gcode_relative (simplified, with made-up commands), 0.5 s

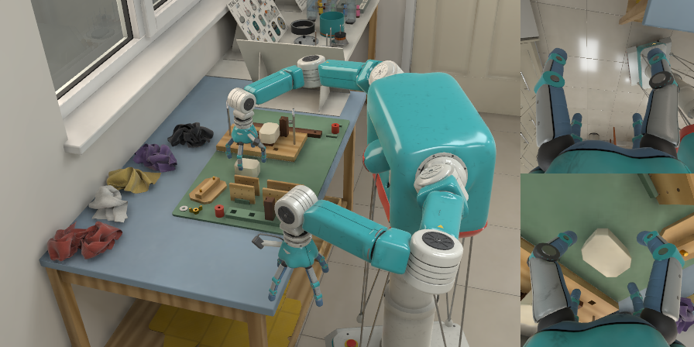R 491 -354 71, 0 0 -100, 94 -34 0, 104, tips 0 -59 123, 58 0 123, 0 58 123, -74 0 119. L 384 397 219, 0 0 -100, 51 -86 0, 126, tips 0 73 123, 73 0 123, 0 -73 123, -73 0 123. Base. Camera 460 1419 1224, -1 -82 -57, -100 5 -6

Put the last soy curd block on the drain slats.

T1 G91 G1 X-0.2 Y-0.4 Z-4.9 A0.0 B0.0 C0.0 S104.1
T1 M100 (ring) -6.8 0.0 -3.8
